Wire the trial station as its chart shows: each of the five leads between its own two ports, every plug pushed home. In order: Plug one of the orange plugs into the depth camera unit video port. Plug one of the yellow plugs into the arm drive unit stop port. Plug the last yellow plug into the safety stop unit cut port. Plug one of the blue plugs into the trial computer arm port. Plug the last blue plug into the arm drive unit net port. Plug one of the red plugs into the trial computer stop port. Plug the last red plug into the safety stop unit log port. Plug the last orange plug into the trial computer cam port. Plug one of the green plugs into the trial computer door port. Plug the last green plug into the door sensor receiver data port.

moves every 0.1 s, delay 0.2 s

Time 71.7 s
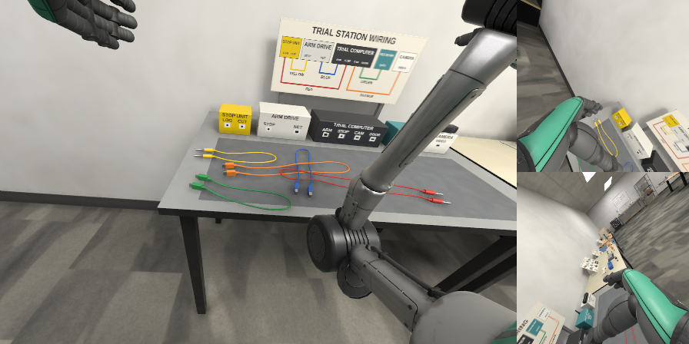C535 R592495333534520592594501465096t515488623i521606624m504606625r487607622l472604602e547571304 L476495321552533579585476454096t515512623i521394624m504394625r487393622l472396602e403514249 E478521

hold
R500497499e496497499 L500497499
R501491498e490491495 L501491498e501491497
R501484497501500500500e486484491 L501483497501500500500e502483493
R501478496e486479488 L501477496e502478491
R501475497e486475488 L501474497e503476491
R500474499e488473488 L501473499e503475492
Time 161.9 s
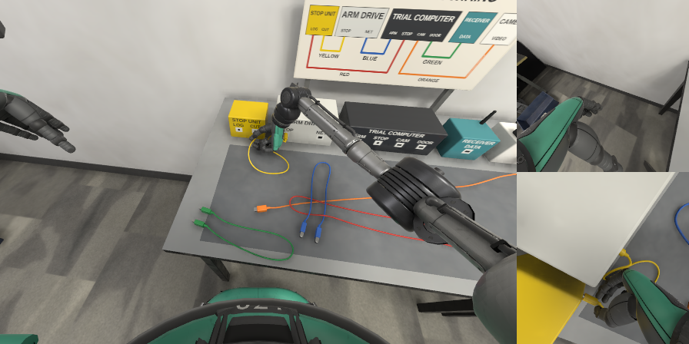C553 R499622376416550520548586485009t515535625i524559625m506560625r490540566l479539559e565572293 L403572329533594504569479431096t515512623i521394624m504394625r487393622l472396602e374529229 E500549

Ri500500499m500495500
Rm500495500
Rm500494499
Rm500495500
Rm500494500
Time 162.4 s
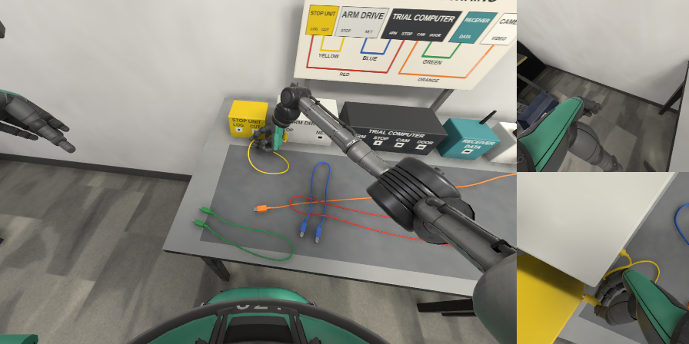C553 R499622376416550520548586485005t515536625i524559625m506553625r490540566l479539559e565572294 L403572329533594504569479431096t515512623i521394624m504394625r487393622l472396602e374529229 E500549

Rt502515495i499494498m499495497r500500499l500500499
Rt503525491i498490497m498491494r500500497l500500497
Rt502522493i498492498m499493495l501500497
Rt503520493r500500497
R500499501t504521492i498492497m500491495r500500497l501501497
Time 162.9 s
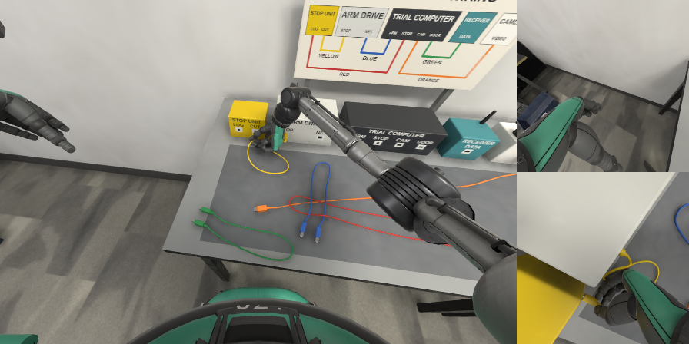C553 R499622376416550520548586485002t514537625i524557625m506550625r490540565l479539558e565572293 L403572329533594504569479431096t515512623i521394624m504394625r487393622l472396602e374529229 E500549

R500499503t503522492i498491497m499490495
R500499505t504525490i498489496m498488494r500500497l500500498
R501499508t504529488i498487495m498487493r500501497l500500498
R501499510t505532485i498485494m498485491l500500498
R501499511t507535482i498484493m500484490r500501498l500501498
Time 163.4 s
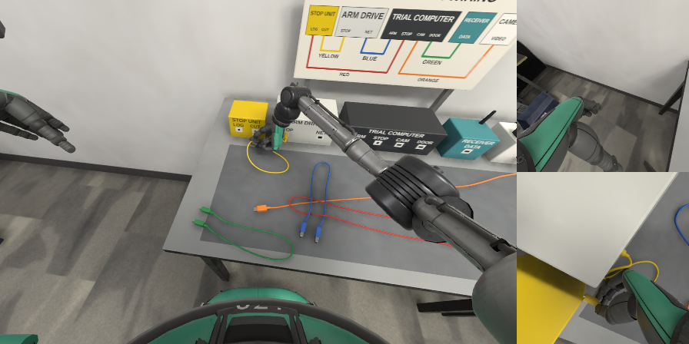C553 R499622376416550519548586484001t514538625i523557625m506551626r490540560l479540554e564571294 L403572329533594504569479431096t515512623i521394624m504394625r487393622l472396602e374529229 E500549

R502499513t507538480i497482492m498482489r500501498
R502499514l500501499
Rr499501499l500501499
Rr499501499
hold
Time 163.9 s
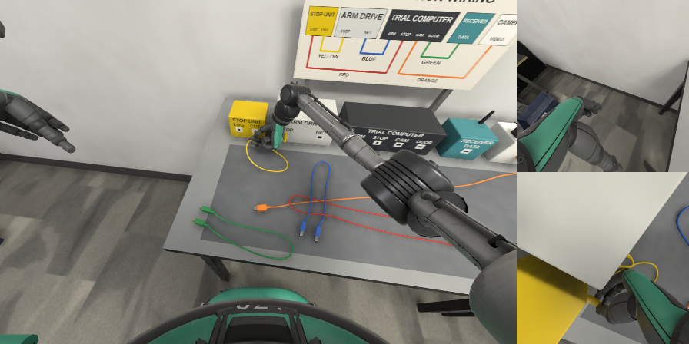C553 R499622378416551518548586484000t512539625i524557625m505550625r490542557l479541552e562569297 L403572329533594504569479431096t515512623i521394624m504394625r487393622l472396602e374529230 E500549

hold
R502498511
R501497510
R500498509
R499500506
R500500505
R501501505
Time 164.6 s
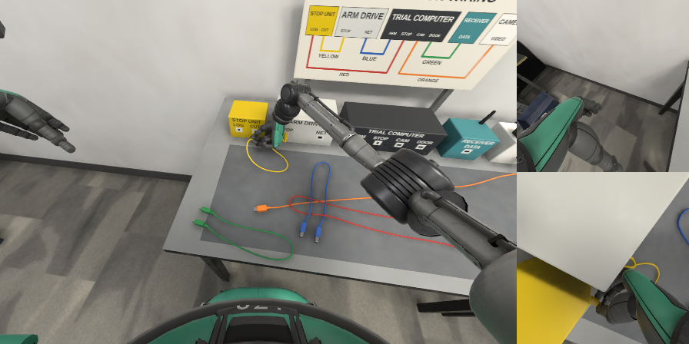C553 R500622379416551519548586484000t512539625i525557625m505550625r490542556l478541551e562569296 L403572329533594504569479431096t515512623i521394624m504394625r487393622l472396602e374529229 E500549

R502500505
R502499505
R501499505
R500499505
hold
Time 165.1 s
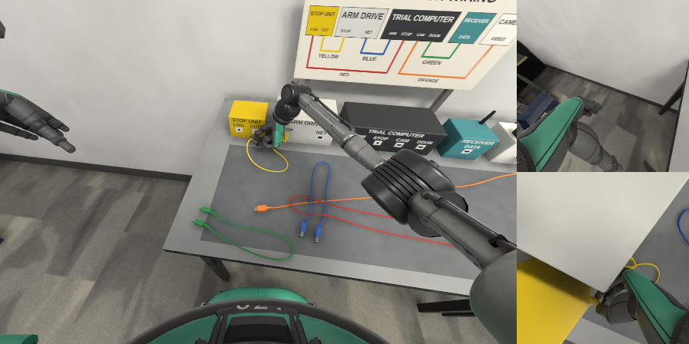C553 R500622379416550519548586484000t512539625i525557625m505550625r490542556l478541551e562569296 L403572329533594504569479431096t515512623i521394624m504394625r487393622l472396602e374529230 E500549

hold
R501498508
R501498511
R500498510
R499500507
R500501507
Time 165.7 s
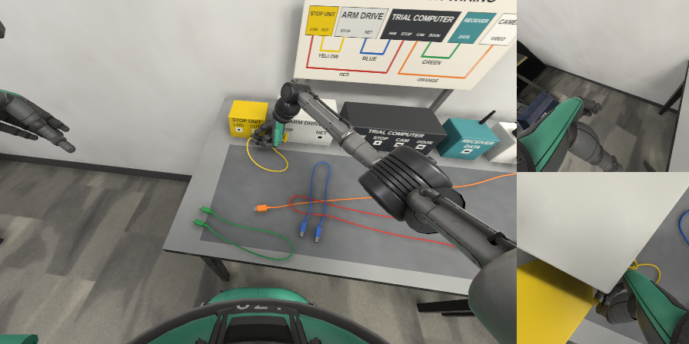C553 R500622380416551519548586484000t512539625i525557625m505550625r490542556l478541551e561568297 L403572329533594504569479431096t515512623i521394624m504394625r487393622l472396602e374529230 E500549

R501501507
R502500507
R503499507
R502499507
R501499507
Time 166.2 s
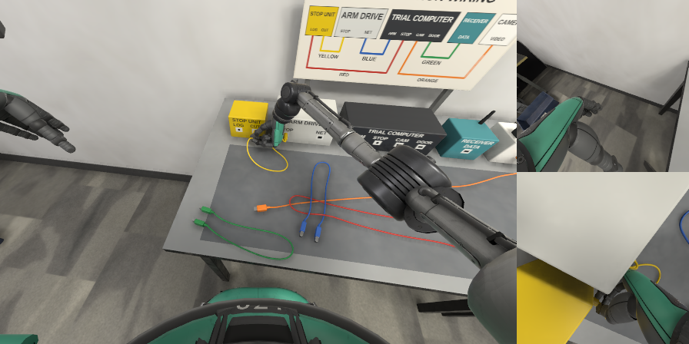C553 R500622381416550519548586484000t512539625i525557625m505550625r490542556l478541551e560568297 L403572329533594504569479431096t515512623i521394624m504394625r487393622l472396602e374529230 E500549

hold
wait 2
R500499503
R500499499
R499500497
R499500497e507501499
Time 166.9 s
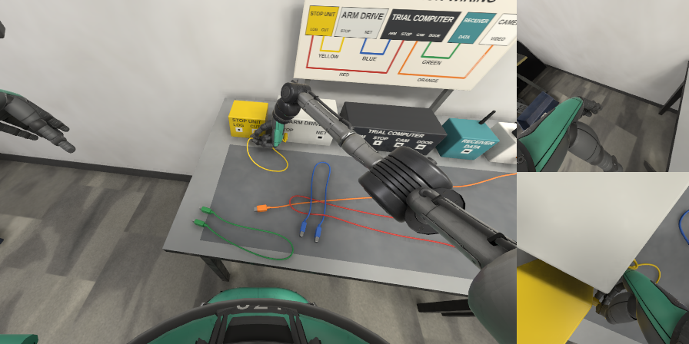C553 R500622380416550519548586484000t513539625i525557625m505550625r490542556l478541551e561568296 L403572329533594504569479431096t515512623i521394624m504394625r487393622l472396602e374529229 E500549

R499499497
hold
Rr500501500
hold
R500499499500500500500
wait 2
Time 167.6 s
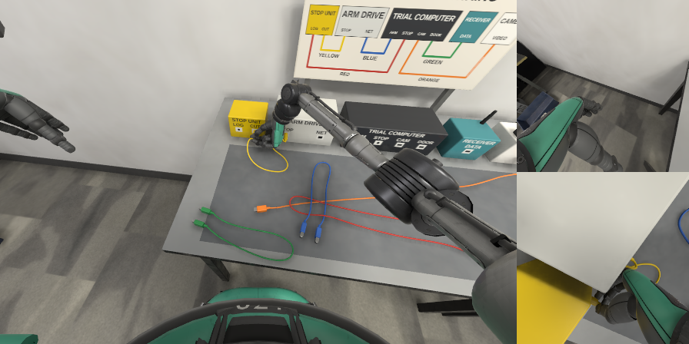C553 R500621379416550520548586484000t513539625i525557625m506550625r490543556l478541551e563569295 L403572329533594504569479431096t515512623i521394624m504394625r487393622l472396602e374529229 E500549

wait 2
Rt505530485i496486494m499487492r500499501l500500501
Rt503511495i498496498m500500497r500499502l501499503
Rt502494499i499505499m500513500r500497506l501498507
Rt501491500i499506500m500514500r500498508l500499504
Rt501489501i499506500m500513501
Rt500493501m500505501r500500504l500500502
Rt500498500i499503500m500501500
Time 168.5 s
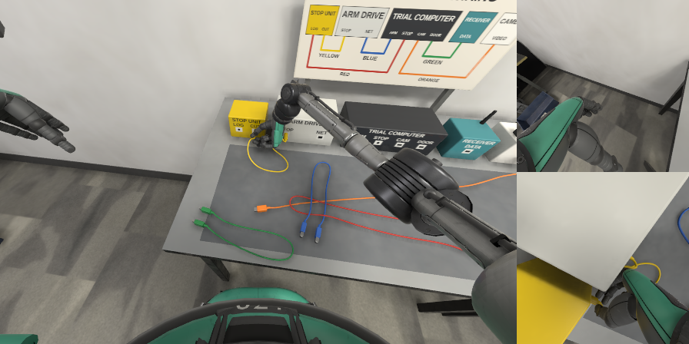C553 R500621379416550520548586484011t515535624i524561625m506560625r490540562l478539557e563569296 L403572329533594504569479431096t515512623i521394624m504394625r487393622l472396602e374529229 E500549

Rm500498500
Rt500501500l501500501
Ri500499500m500499500l501500501
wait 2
R504497497500499500500i501499500
R509493493i501499500
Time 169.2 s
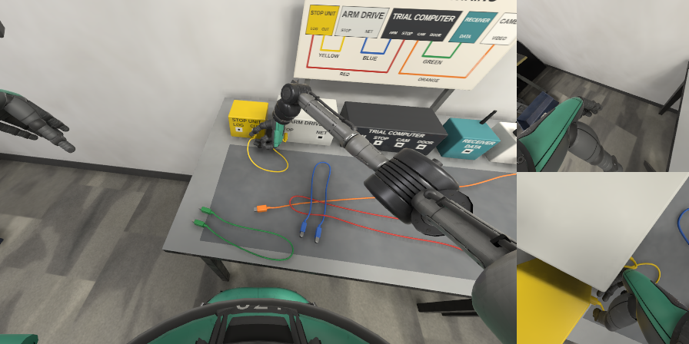C553 R500621379416550520548586484020t515530625i523565625m506564625r490540566l479539559e563569295 L403572329533594504569479431096t515512623i521394624m504394625r487393622l472396602e374529229 E500549

R514489487i501499500
R518485483500498499500i500499500
R520483477500491496500
R519482474499484492500
R515485477500478488500
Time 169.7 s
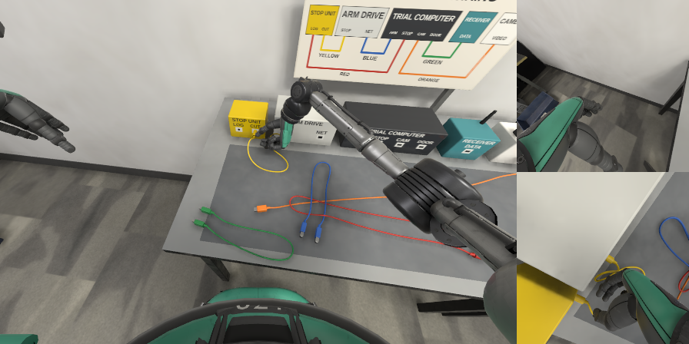C553 R506616373416552517550586486019t515530625i524564625m506564625r490540566l479539559e572571292 L403572329533594504569479431096t515512623i521394624m504394625r487393622l472396602e374529229 E500549

R511488481501474487500
R509491483502473486500
R509492484504473487500
R509492484506473487500
R509493482508473488500e514490500
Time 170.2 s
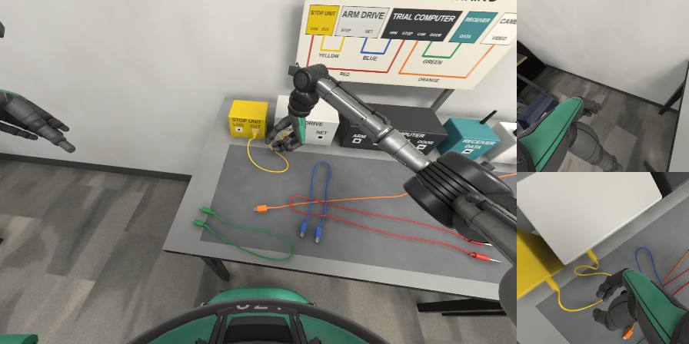C553 R514610360430570486568572514019t515530625i524564625m506564625r490540566l479539559e579567293 L403572329533594504569479431096t515512623i521394624m504394625r487393622l472396602e374529229 E500549

R509494482509473489500
R509496481509473491500
R510497480511473492500
R510498479512473493500
R510498479512473495500
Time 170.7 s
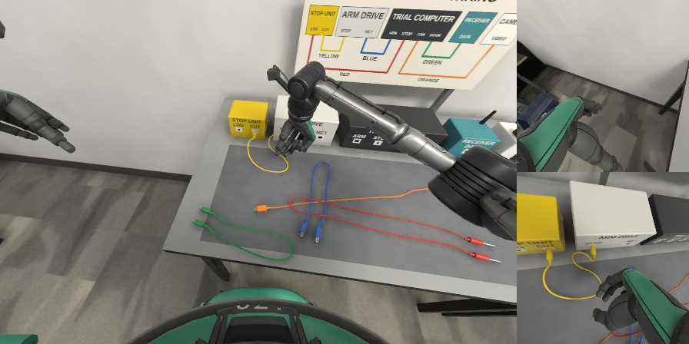C553 R520608350458586470562551559019t515530625i524564625m506564625r490540566l479539559e587563292 L403572329533594504569479431096t515512623i521394624m504394625r487393622l472396602e374529229 E500549

R511499479512473497500
R511500479513474498500
R511499479513474499500e533492476
R511500478513473501500e534489472
R512499479513473503500
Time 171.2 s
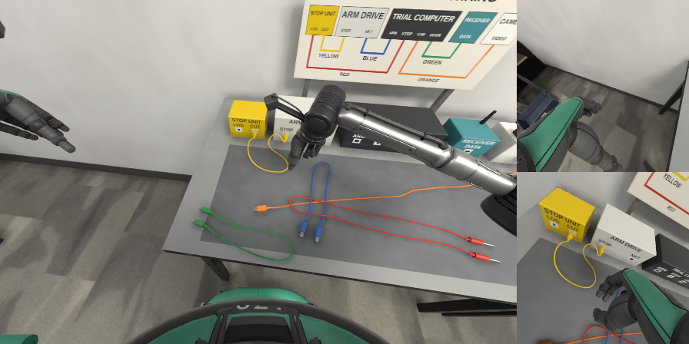C553 R527608338479595477527528592019t515530625i524564625m506564625r490540566l479539559e602562283 L403572329533594504569479431096t515512623i521394624m504394625r487393622l472396602e374529229 E500549

R512500479512473504500
R512500479512473505500
R512500479511473506500
R513500479510473508500
R513501479509473509500
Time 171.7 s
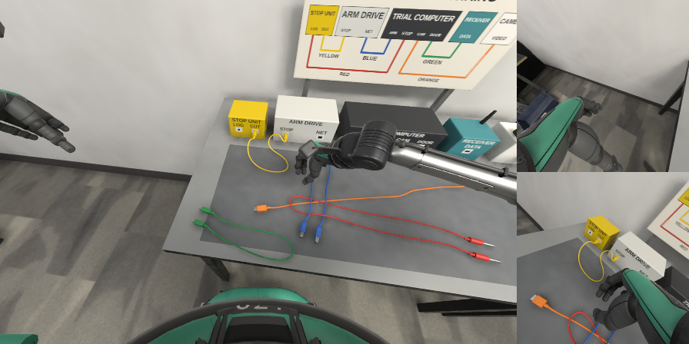C553 R533608327482598491476504597019t515530625i524564625m506564625r490540566l479539559e619555265 L403572329533594504569479431096t515512623i521394624m504394625r487393622l472396602e374529229 E500549

R513502480508473510500
R512503483506477510500
R511505486505481509500
R510507487504482508500
R511511485503483508500
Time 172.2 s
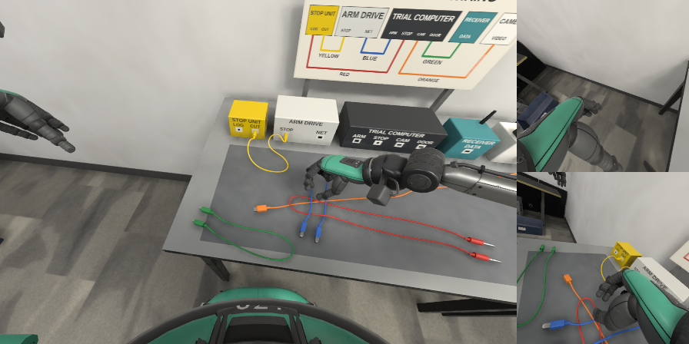C553 R539609317470595496436483575019t515530625i524564625m506564625r490540566l479539559e629543247 L403572329533594504569479431096t515512623i521394624m504394625r487393622l472396602e374529229 E500549

R512515483503483508500
R512517482503483508500
R512519482503482508500
R512521482502482508500
R510517485501486507500
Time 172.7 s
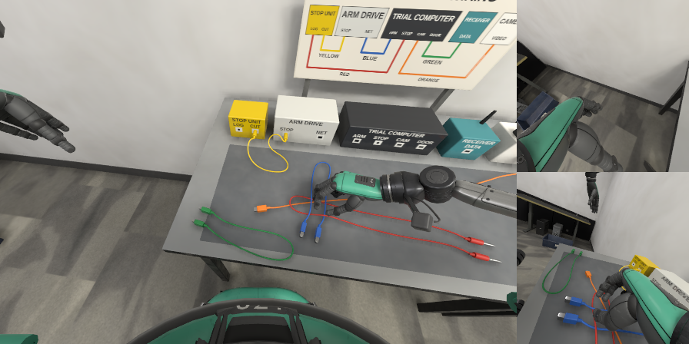C553 R545616308459591490420469551019t515530625i524564625m506564625r490540566l479539559e630542243 L403572329533594504569479431096t515512623i521394624m504394625r487393622l472396602e374529229 E500549

R506511490501491505500
R503505495
hold
hold
hold
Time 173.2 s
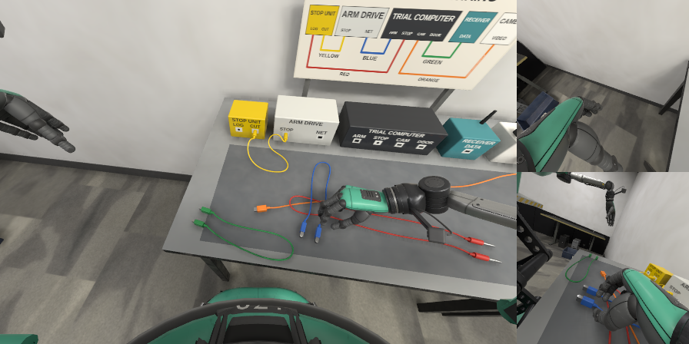C553 R548622302454587484415461535019t515530625i524564625m506564625r490540566l479539559e629546244 L403572329533594504569479431096t515512623i521394624m504394625r487393622l472396602e374529229 E500549

hold
Rt500512499i497509500m498509500
Rt502519496i497510500
Ri497511500m498509500
Ri499512500m499510500
Rm500510500
hold
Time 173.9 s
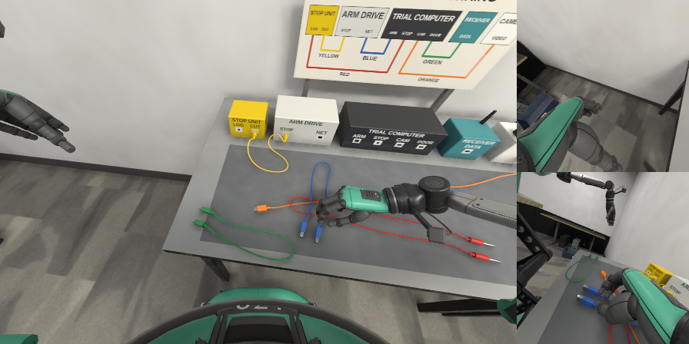C553 R548622302454587484415461535013t517545622i521573625m504573625r490540566l479539559e629546244 L403572329533594504569479431096t515512623i521394624m504394625r487393622l472396602e374529229 E500549

Rt500501500i500502500
hold
hold
R499506497500499500500
R497512494
R497515493500499500500
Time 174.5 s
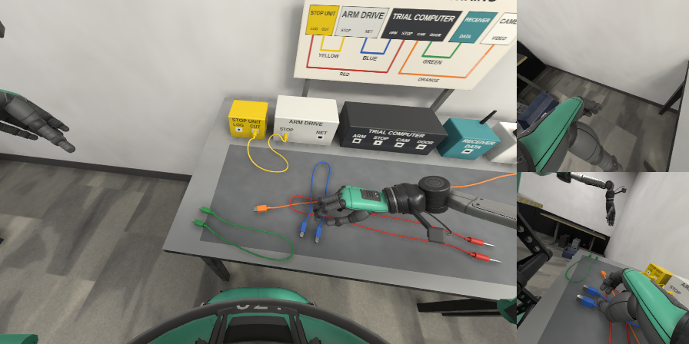C553 R548622302454587484415461535019t517549621i521582625m504582625r490540566l479539559e629546244 L403572329533594504569479431096t515512623i521394624m504394625r487393622l472396602e374529229 E500549

R497514494500499500500
R498512496
R499509498
hold
R500501500
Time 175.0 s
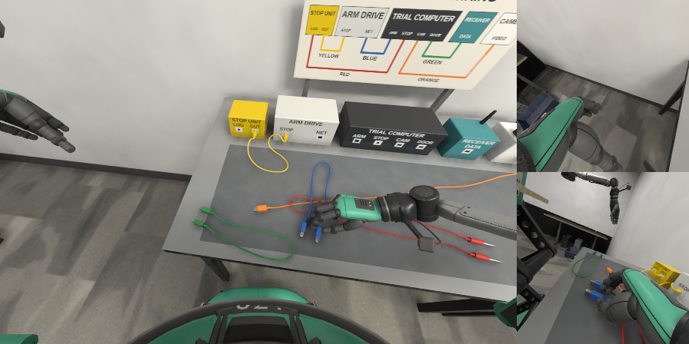C553 R547629299454587483414461534019t517549621i521582625m504583625r490540566l479539559e628550245 L403572329533594504569479431096t515512623i521394624m504394625r487393622l472396602e374529229 E500549

Rt499497501
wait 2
R500499500t498497500
Rt498498500
R500499501t499499499
Rt500502499
R500499500t501501500
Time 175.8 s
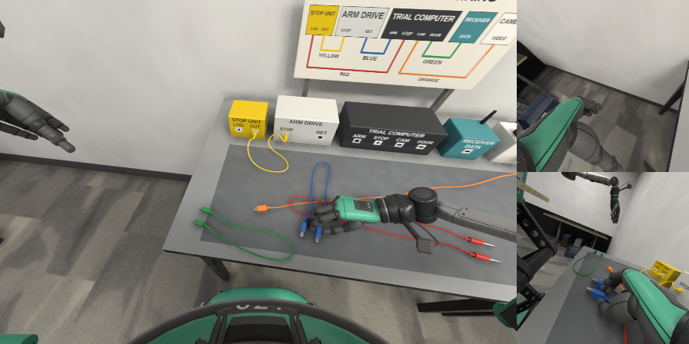C553 R547630299454587483414461534019t516549620i521582625m504583625r490540566l479539559e628550245 L403572329533594504569479431096t515512623i521394624m504394625r487393622l472396602e374529229 E500549

Rt501500501
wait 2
Rt501504499i501490500m500490500
Ri502493502m499492502
Ri502493501m499491501
Ri501493501m500490500
Rt500502499i501492501m500489499
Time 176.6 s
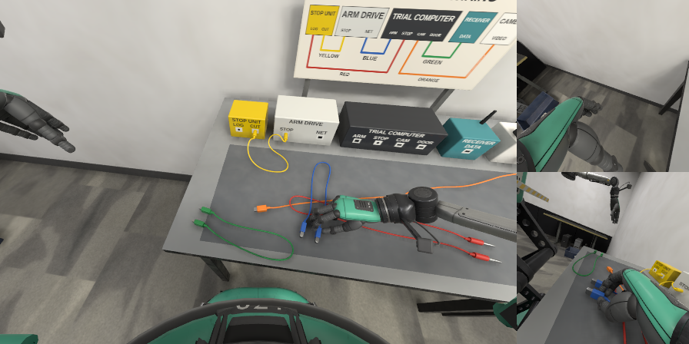C553 R547630299454587483414461534010t518551620i522576626m504576626r490540566l479539559e628550245 L403572329533594504569479431096t515512623i521394624m504394625r487393622l472396602e374529229 E500549

Rt500503498m500489499
Rt500505496i500489499m500488497
Rt501508495
Rt501511494i499492499
hold
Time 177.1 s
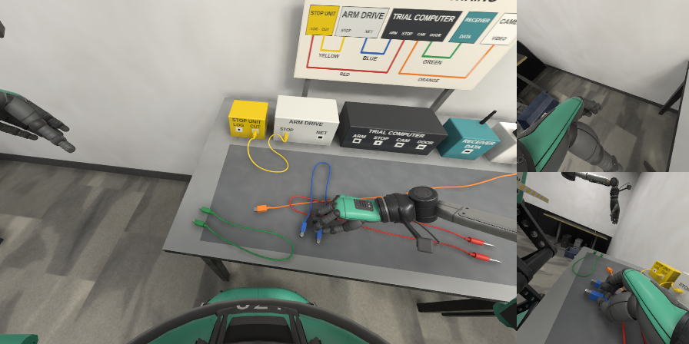C553 R547629299454587484414461534005t518550620i524572628m503568627r490540566l479539559e628550245 L403572329533594504569479431096t515512623i521394624m504394625r487393622l472396602e374529229 E500549

hold
R501493500
R502484501499502499500
R503476504498508496500
R504472508496515492500
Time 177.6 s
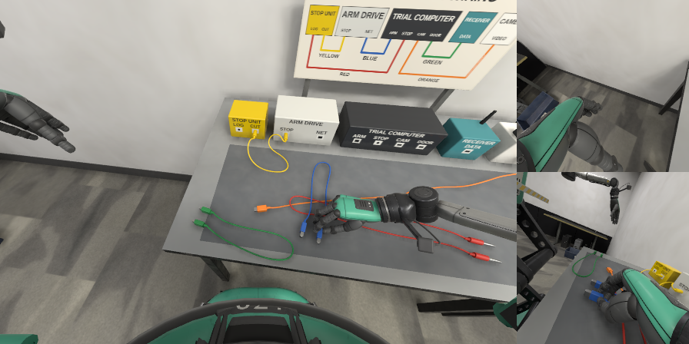C553 R547628299454587483414461534004t518550620i523571628m503566627r490540566l479539559e628549245 L403572329533594504569479431096t515512623i521394624m504394625r487393622l472396602e374529229 E500549

R506475511494521489500
R508481513493525489500
R508486513493524490500
R507488512493522492500
R507488511492522493500
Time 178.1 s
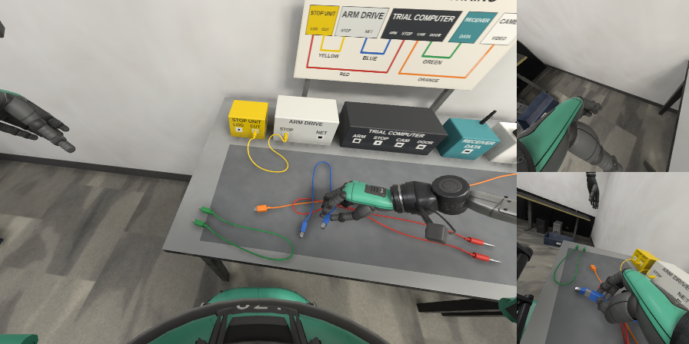C553 R550617304463592488424477561004t518550620i523571628m503566627r490540566l479539559e631537238 L403572329533594504569479431096t515512623i521394624m504394625r487393622l472396602e374529229 E500549

R507488512491522493500
R508488514490523493500
R509489515489525493500
R510490517488527494500
R511493518487528496500
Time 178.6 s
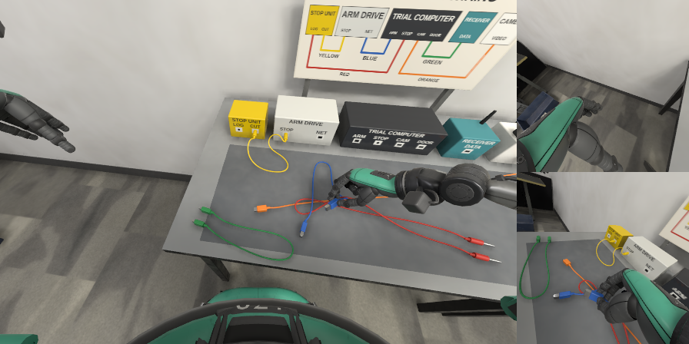C553 R554610310471595487453498588004t518550620i523571628m503566627r490540566l479539559e631532236 L403572329533594504569479431096t515512623i521394624m504394625r487393622l472396602e374529229 E500549

R512496518487528497500
R512499518486528498500
R512500518486527500500
R512501517486527501500
R512500517486527502500
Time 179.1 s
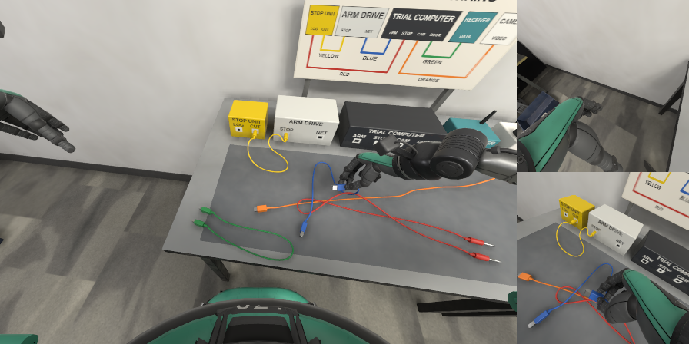C553 R560607319468592479502523597004t518550620i523571628m503566627r490540566l479539559e630538242 L403572329533594504569479431096t515512623i521394624m504394625r487393622l472396602e374529229 E500549

R512500517486527504500
R512500517487527506500
R513501517488527507500
R513501516488526508500
R513501516489526509500
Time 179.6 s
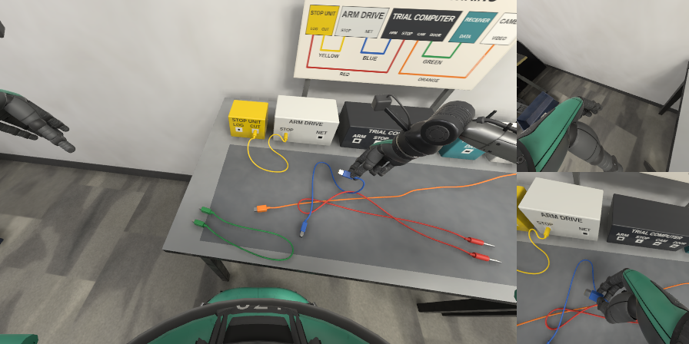C553 R566607329450583476544549575004t518550620i523571628m503566627r490540566l479539559e628546250 L403572329533594504569479431096t515512623i521394624m504394625r487393622l472396602e374529229 E500549

R513501515491527510500e498501505
R513501515492527511500e500499502
R514501515493527512500
R513503515495527513500
R514505516496527513500
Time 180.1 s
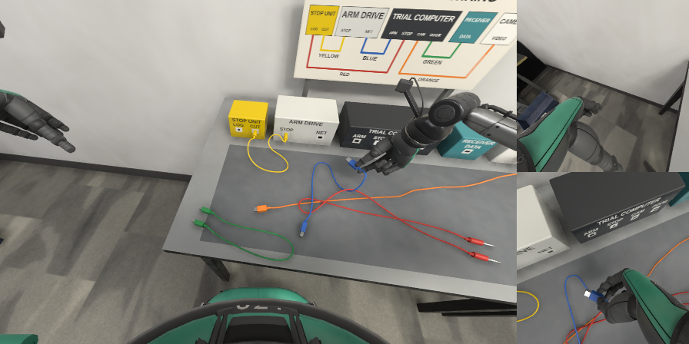C553 R572607338427568492562570536004t518550620i523572628m503566627r490540566l479539559e626548254 L403572329533594504569479431096t515512623i521394624m504394625r487393622l472396602e374529229 E500549

R515510518497526513500
R516515521499526514500
R516518521500524513500
R514517519501520510500
R510512513501514507500
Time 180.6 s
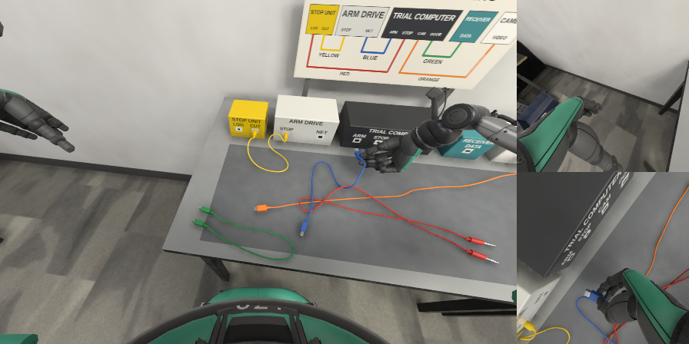C553 R580611349417548527550586501004t518550620i523572628m503566627r490540566l479539559e626550253 L403571329533594504569479431096t515512623i521394624m504394625r487393622l472396602e374529229 E500549

R506507508501509504500
R503503503
hold
R500500500500500500500
hold
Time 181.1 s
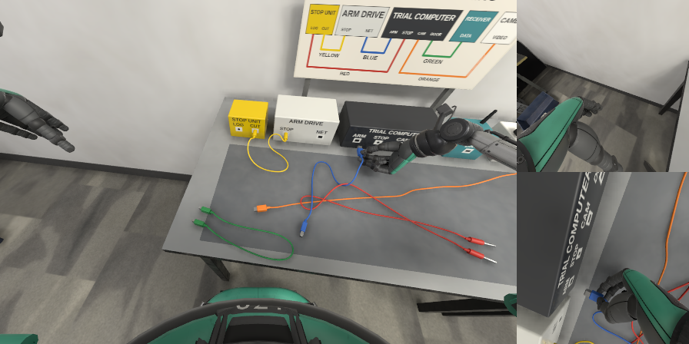C553 R585616356420538547539592492004t518550620i523572628m503566627r490540566l479539559e625553253 L403571329533594504569479431096t515512623i521394624m504394625r487393622l472396602e374529229 E500549

hold
R501501507500500497500
R502504514499499493500
R502505517499498491500
R502504516500498492500
R502503513500499495500
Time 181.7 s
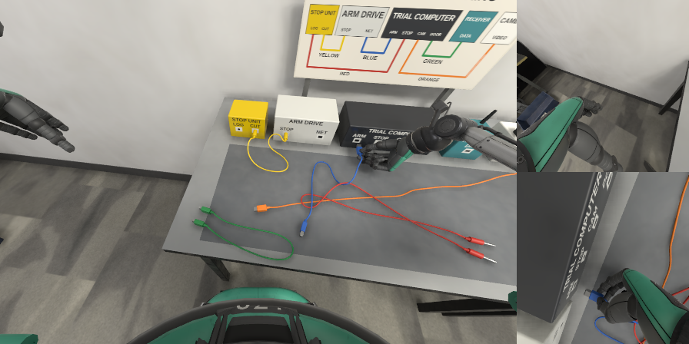C553 R585618360422543545544589492004t518550620i523572628m503566627r490540566l479539559e623555256 L403571329533594504569479431096t515512623i521394624m504394625r487393622l472396602e374529229 E500549

R502501509
R502500506
R501499505
R501499504
R500499503
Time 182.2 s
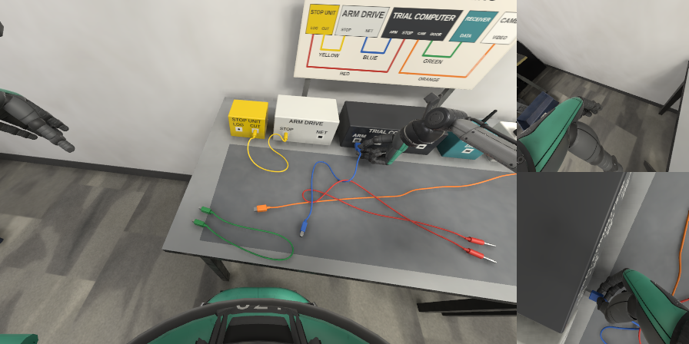C553 R586619365424548544550586492004t518550620i523572628m503566627r490540566l479539559e620558262 L403571329533594504569479431096t515512623i521394624m504394625r487393622l472396602e374529229 E500549

hold
R500500501
hold
hold
R500499503
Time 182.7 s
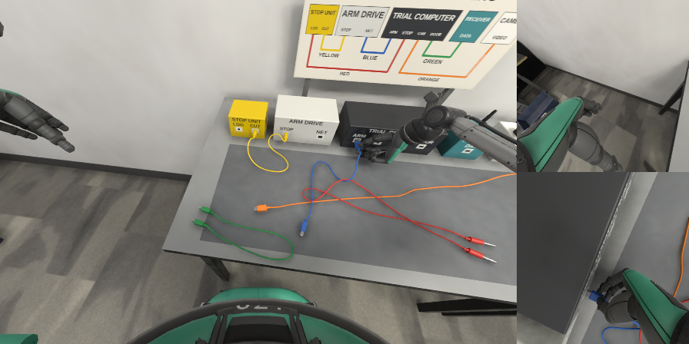C553 R587619366424548544550586492004t518550620i523572628m503566627r490540566l479539559e619558263 L403571329533594504569479431096t515512623i521394624m504394625r487393622l472396602e374529229 E500549

R500499505
R501499507
R501498508t500504499
R501498509t500506499
R501498511t501509498
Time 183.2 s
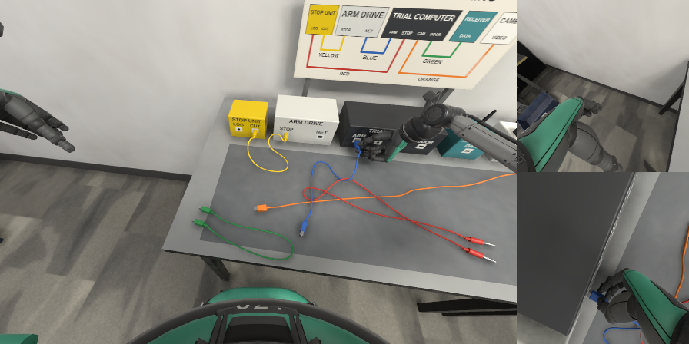C553 R587619368424548544550586492004t517550620i523572628m503566627r490540566l479539559e618558265 L403571329533594504569479431096t515512623i521394624m504394625r487393622l472396602e374529229 E500549

R500499511t504513496
R500498511t507516493
R500498511t510518490
hold
hold
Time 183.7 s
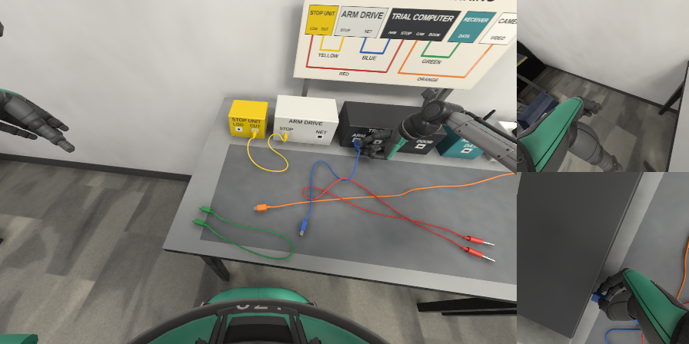C553 R587618371424548544550586491004t515551621i523573629m502568627r490540566l479539559e616559268 L403571329533594504569479431096t515512623i521394624m504394625r487393622l472396602e374529230 E500549

hold
R499501503
R499501499
R499501498
R499501497t499501498
Rt498502496
